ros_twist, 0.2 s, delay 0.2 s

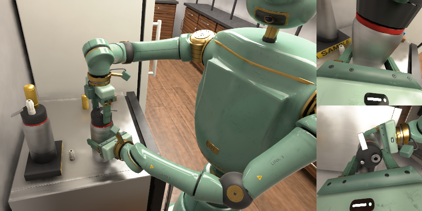R 463 -246 200, 0 0 -100, -9 100 0, 69. L 464 -258 86, 22 -94 -26, -97 -23 0, 78. Base. Camera 677 341 657, -51 -66 -55, -83 55 11

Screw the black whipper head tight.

right_twist: {linear: {x: 0.000, y: 0.000, z: 0.000}, angular: {x: 0.00, y: 0.00, z: 0.00}}
right_gripper: {position: 0.083}
left_twist: {linear: {x: 0.000, y: 0.000, z: 0.000}, angular: {x: 0.00, y: 0.00, z: 0.00}}
left_gripper: {position: 0.068}
cmd_vel: {linear: {x: 0.000, y: 0.000}, angular: {z: 0.00}}
